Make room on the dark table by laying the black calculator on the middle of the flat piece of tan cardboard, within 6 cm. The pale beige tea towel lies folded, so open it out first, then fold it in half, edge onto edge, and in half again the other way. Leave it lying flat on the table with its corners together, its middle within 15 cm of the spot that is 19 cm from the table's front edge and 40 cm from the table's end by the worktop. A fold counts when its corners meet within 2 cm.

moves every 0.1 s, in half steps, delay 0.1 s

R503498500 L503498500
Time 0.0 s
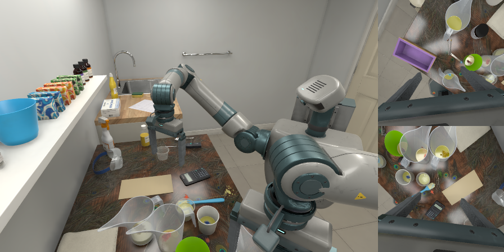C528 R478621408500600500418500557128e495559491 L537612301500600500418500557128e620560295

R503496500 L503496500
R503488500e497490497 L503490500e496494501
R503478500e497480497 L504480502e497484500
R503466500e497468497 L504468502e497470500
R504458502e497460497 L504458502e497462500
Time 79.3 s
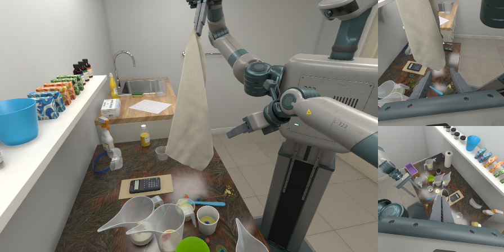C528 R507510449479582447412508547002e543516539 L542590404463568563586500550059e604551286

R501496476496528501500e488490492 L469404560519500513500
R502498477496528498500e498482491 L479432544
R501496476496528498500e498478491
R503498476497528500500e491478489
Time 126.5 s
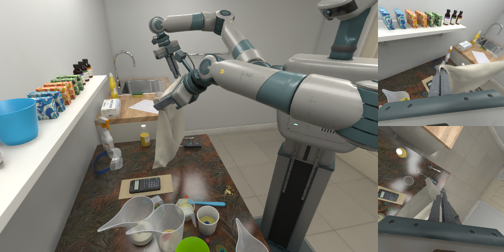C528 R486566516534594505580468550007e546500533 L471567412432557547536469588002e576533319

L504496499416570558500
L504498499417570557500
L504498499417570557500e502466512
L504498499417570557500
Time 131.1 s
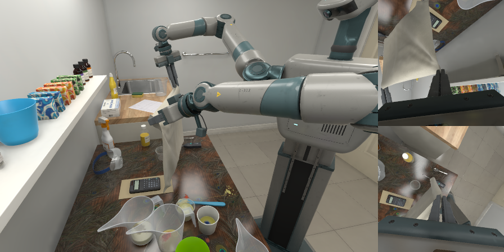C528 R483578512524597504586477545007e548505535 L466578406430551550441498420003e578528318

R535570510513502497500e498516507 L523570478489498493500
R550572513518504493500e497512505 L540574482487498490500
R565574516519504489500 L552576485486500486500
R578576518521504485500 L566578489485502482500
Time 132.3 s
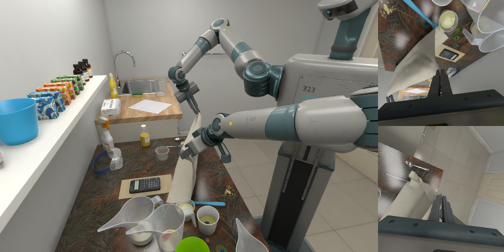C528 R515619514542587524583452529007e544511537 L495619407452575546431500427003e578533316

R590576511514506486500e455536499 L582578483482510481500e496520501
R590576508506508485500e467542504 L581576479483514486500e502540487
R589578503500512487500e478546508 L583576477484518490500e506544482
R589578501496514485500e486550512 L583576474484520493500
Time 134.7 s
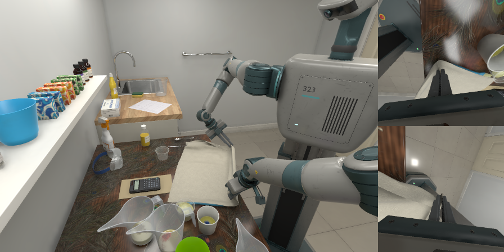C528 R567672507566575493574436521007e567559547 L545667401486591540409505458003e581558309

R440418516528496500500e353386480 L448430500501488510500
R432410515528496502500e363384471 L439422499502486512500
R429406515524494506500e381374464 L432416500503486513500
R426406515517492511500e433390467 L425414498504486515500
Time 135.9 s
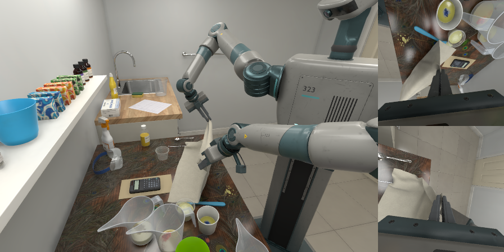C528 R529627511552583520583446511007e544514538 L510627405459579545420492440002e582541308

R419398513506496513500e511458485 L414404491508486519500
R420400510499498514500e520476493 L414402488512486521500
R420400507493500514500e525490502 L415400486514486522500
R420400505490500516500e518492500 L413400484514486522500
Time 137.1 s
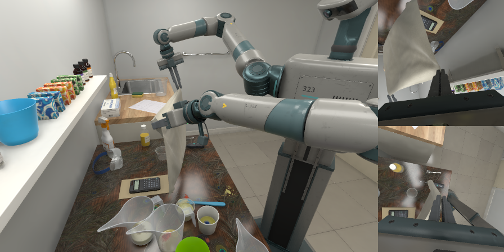C528 R486579511527596508594472517006e548503535 L468581404429547552435485425002e579537313

R479514502e490520506 L469508482
R493530504504500505500e487516503 L484524484497498503500
R505542503506500500500 L497540484496498501500
R515552506509500498500 L508550485493498501500e499520498
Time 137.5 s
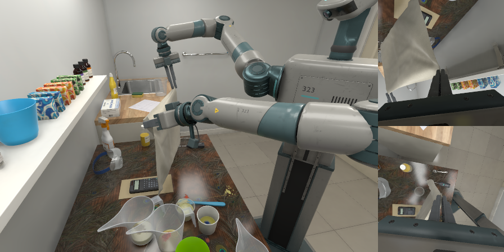C528 R481580510522598504596478518006e547506536 L462581403427543553436484424003e578540315

R524556506509500498500 L518556487492498499500e502516496
R533558509512502495500 L529558488489500499500e503504495
R545562509513504494500 L540562492485506497500e503478500
R554562512516508491500 L552562493479510497500
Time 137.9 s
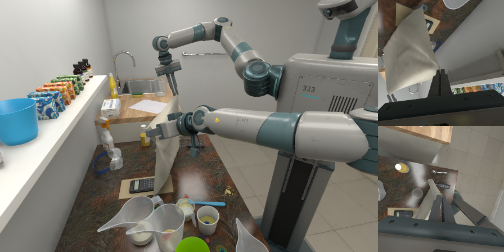C528 R483590509523597507596476517006e546509537 L464590403428545552435481426003e578542314

R561564514518510490500 L559564495476514497500
R567564514519512489500 L564566496475514498500
R568564513519512489500e487502498 L567566496475514498500
R570564512521512490500e481498493 L570566496475514498500e501472504
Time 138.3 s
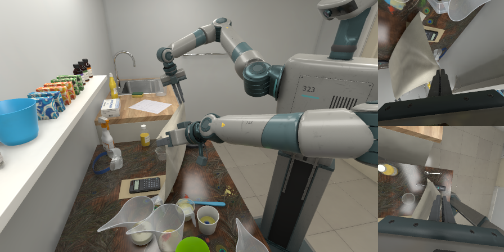C528 R491600510528595513595470511006e545509537 L472600403432551553429475434002e578538314

R568564513521510490500e473492489 L570566496473514496500e499466508
R570564514519510489500 L570564496473514496500e498472510
R570564514519510489500 L570566496475514495500e498484507
R570564512519512489500 L569566494475516495500e496490508
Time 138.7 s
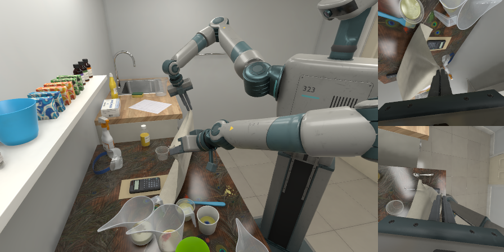C528 R503613511536591521593463500006e542508535 L485613405439560552422466447002e579536313

R570564512519512489500 L569566494473516496500e495492510
R570564512519512489500 L570566493475516498500e497498505
R569562510518512490500 L569566492476516499500e497508503
R569562510515514490500 L570564490477516501500
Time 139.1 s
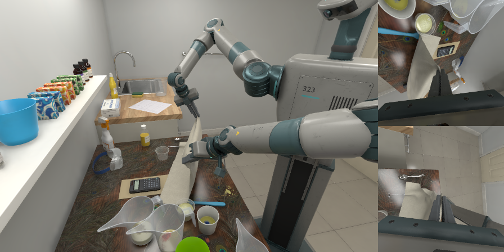C528 R513623512542587526591458492006e536511535 L495623405445567550417462459002e579536313

R568562506511516491500 L568564487480518504500
R566562504507518489500 L569562486482520507500e507524486
R565562503505520490500 L567562483484522509500e508524485
R564562501504520492500 L570562483486522509500
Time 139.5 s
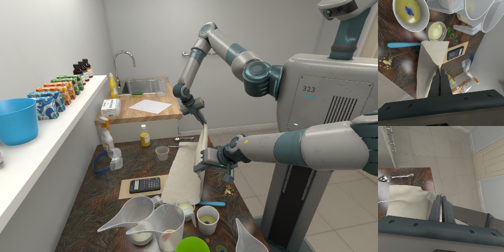C528 R525635512551582526586453480006e530516534 L508635406450571549414456476002e580542311

R565560503504520492500 L567562483486522509500e510532484
R564560501504520492500 L568562482486520509500e507526489
R564560501504520492500 L568562482485522510500e505524490
R564562501504520492500 L568564482484522509500
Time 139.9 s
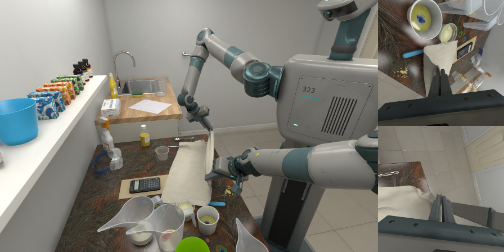C528 R536646510558579520581449470006e526522535 L520646404453572552414450492002e582548307

R564560501504520492500e476550499 L567562483484522509500
R561558501504520492500e479550500 L564560483486522509500e507526496
R559554502504518492500e483548501 L561556483486520509500e508526494
R555552503502518493500e484546500 L557554481486518509500
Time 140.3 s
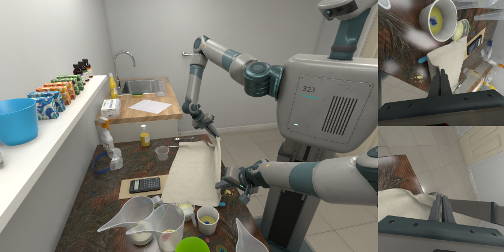C528 R546657509564576512574445461006e523530535 L531657403457573553417445508002e584555305

R550548500500516497500e495540504 L554550483486516509500e505524496
R541540502499514498500e483526496 L548544486489514509500e502518499
R528526502497510500500e435500463 L537532488492512506500e501510502
R519516505e380486426 L524520488494508505500e500506500
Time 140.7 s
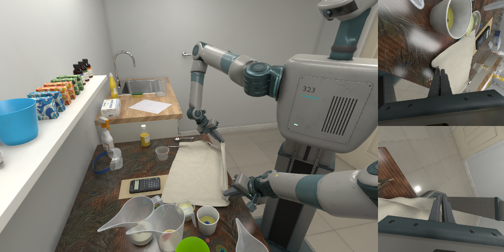C528 R554666508567574505568442454006e521537536 L541665401459574554422441521002e586560304

R519516505500504500500e367494411 L515514487494504502500e502504499
R521516503500504500500e404508432 L512514487494502502500e500504500
R521516506500506500500e451518463 L515514490494502502500
R522514508500506500500e463520471 L521516490495504504500
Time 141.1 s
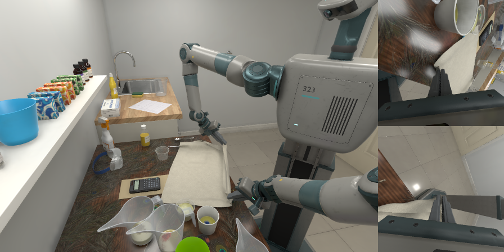C528 R557669507567574501566441453006e503536524 L544669401460574554425440526002e587562303

R528522505499510498500e440534451 L529522488492508506500
R529524504500510500500e430544439 L530526485492510506500
R521520506e447536453 L520520486
Re475518477 L509510489
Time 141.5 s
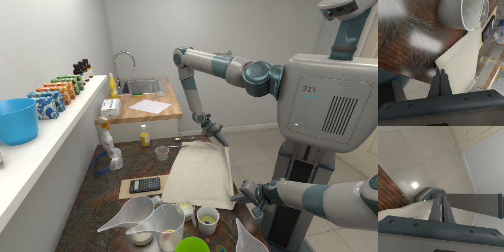C528 R560672507567574496563440451006e494541517 L548672400460574554428438531002e588566302

hold
hold
hold
hold
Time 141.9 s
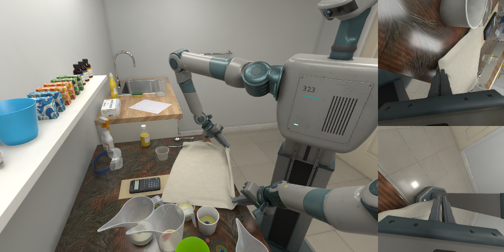C528 R562674507567574495563440450006e491543514 L549674400461574555429438533003e589567301

hold
hold
hold
R511500507
R518500503500500500500 L501498492497498500508
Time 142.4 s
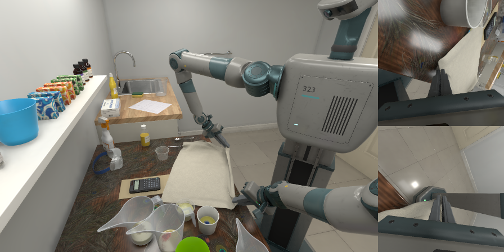C528 R562674507567574495563440450006e491543514 L549674400461574555429438533003e589567301

R524500501
R523500496500500500490 L500498497498498501511
R523502493
R522502492 L503498500500500500505
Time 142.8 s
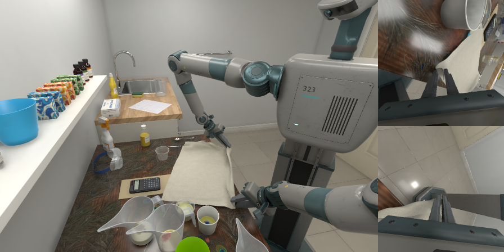C528 R565674507567574495563440450006e489545512 L549674398460574554429438533022e589566301

R524502491497502500500 L511492491e500486497
R521500490 L523484478500500497505e505474490
R524500491 L531472469e513464481
R522498492 L533462464500498500505e519456473
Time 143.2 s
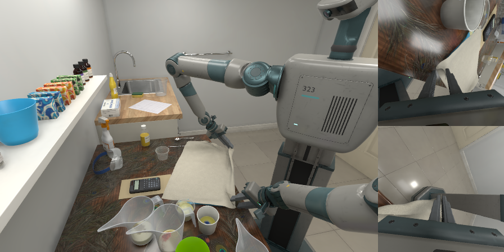C528 R568675505567574494562440450005e487549509 L550673397460574554429438534031e589564300

R516500494 L533452462e522446471
L532442460500500500504e521430475
L530434459e525420474
L530432461
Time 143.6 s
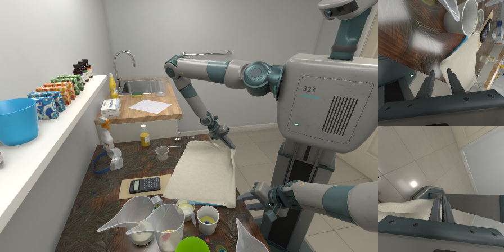C528 R571675504567574494562440450005e486551508 L556665390460574553429438533040e593555295

R503498500 L524452472
L512474487
L506492498
hold
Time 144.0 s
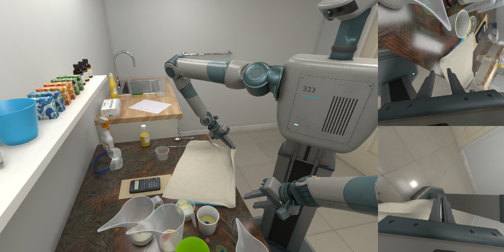C528 R571675504567574494562440450005e486551508 L559656385460575553429438533040e597545291

hold
hold
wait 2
R504500502 L504498502
hold
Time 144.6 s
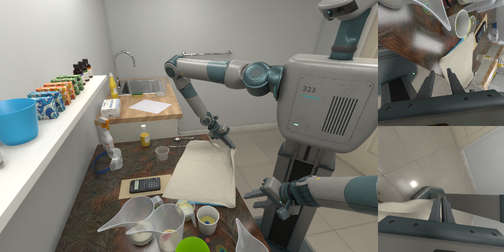C528 R571675504567574494562440450005e486551508 L559656385460575554429438533040e597545291

hold
hold
R495478497497498500500 L498496504500492494500
R484458493496494501500 L492492506501486486500
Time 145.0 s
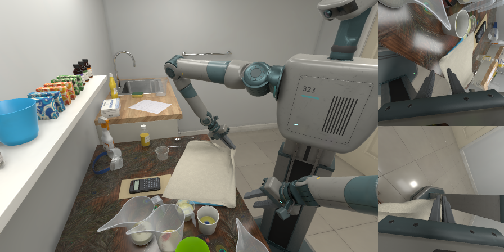C528 R571675504567574494562440450005e486551508 L560656385460575554429438533040e597545291

R472440492495492504500 L489486509503480479500
R464430491495488504500 L485484510503474476500
R458424488495488504500 L485482513504470473500
R456420485494486502500 L485480513504470471500
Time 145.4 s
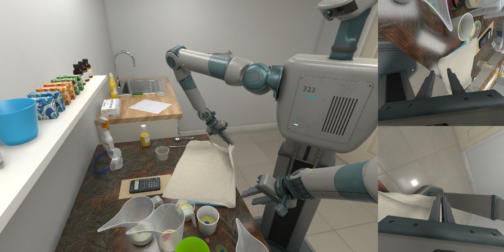C528 R566665503566575495566440455005e488539509 L557654387463578550418447522040e593540296

R453424482493486504500 L483480514505470469500
R446436480490486506500 L483480514505468469500
R439450478485484510500 L483480514504468471500
R430468473479484515500 L483480514503468469500
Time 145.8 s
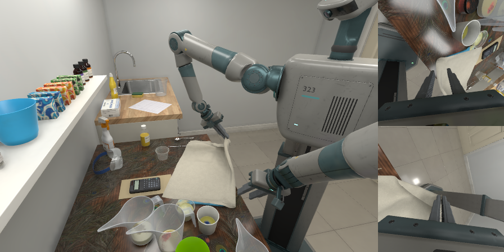C528 R556653500564577498571440464005e492521509 L554651389469583546407463504040e587530304

R425484469473482520500 L483480514503470469500
R422500466471482524500 L484480516504470471500
R423512468471482524500 L486480514507464468500
R432524469477482525500 L492486509513442463500
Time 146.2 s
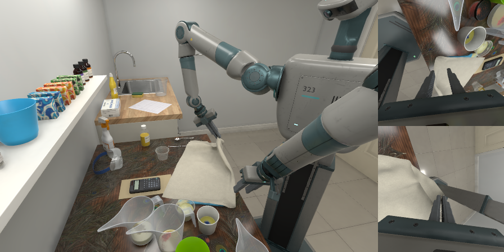C528 R543650495555583492581445481005e500511513 L551648392477587543403481486040e582520316

R440536472479484525500 L497492503518418456500
R455550475484484524500 L501498502523402452500e506518479
R465560480487486524500 L503500497524396451500
R473568484488486523500 L503500500524396451500e519548445
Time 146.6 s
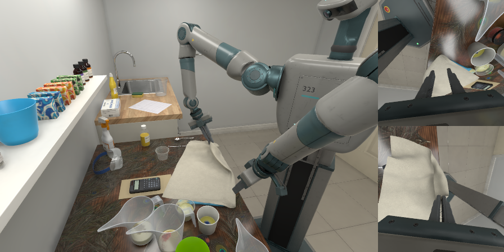C528 R533657490544589486589455495005e503513516 L549647392480588542420510441040e581517319

R478566487490488522515 L501498502524396451500e533584418
R487546490494492515500 L504498502524396451500e545616402
R495520494496496508529 L506500500523396449500e548618408
R499502498500498503500 L507500499523396449500
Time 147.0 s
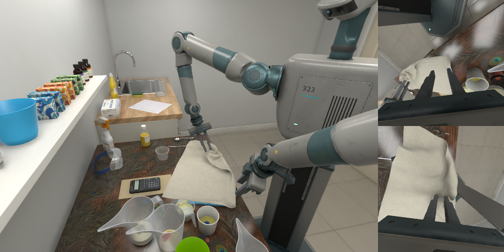C528 R529668488535592484594465503035e496522513 L549647393480588542477537410040e586529306

R500488500500496503500 L506498500524396451500
R489454496497486505500e529454510 L504498502524396451500
R476416487492474509500e561416519 L501498502524396451500
R467392476491464511500e582400525 L503498500524396451500
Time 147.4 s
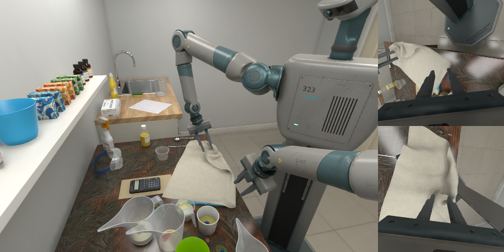C528 R527664487534593485594467508040e496520513 L550647392480588542545546424040e593546295

R466396469489460512500e576410519 L504498502524396451500
R463414463491458511500 L503498500524396451500
R460438455489456509497 L501500502523396449500
R455460446491456508500 L500500500523394449500e519558492
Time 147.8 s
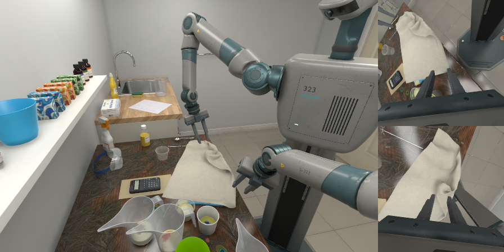C528 R521648483531594487592474529040e508503516 L550646392480588543587536467040e598559291

R453474441492454509500 L500502503520400452487
R453480438493454511500 L498508510507422462500
R454482436493454511500 L495516519494448471473
R453482438492456509500 L493520526483466477500
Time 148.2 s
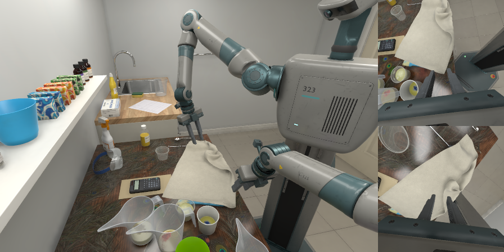C528 R512642472528595491580481557037e508502514 L549647393481590540595507529040e600568291

R453484438492456509496 L492522531480472480468
R451484439492454509500 L495522531479474481500
R453484438492454512500 L495520525480476483500
R454482436492454512500e474534493 L499512517487484488500
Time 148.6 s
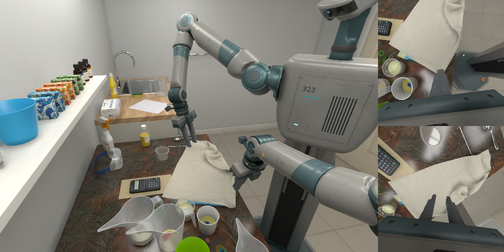C528 R503640461525597495562488578033e503504512 L548652398487595527589499545000e589569302

R454484436492454512500e472538495
R454486436493454511500
R457492437493456511497
R461500439493456511500 L503498500500500500500
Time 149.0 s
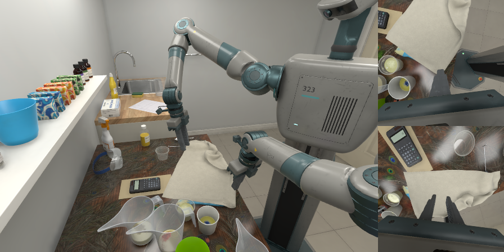C528 R496637451521598497542494591033e498510510 L547653400490597522587498550000e584568307

R467508442495454510500
R471516444496454511500
R474524444496454511500
R478530446496454511500
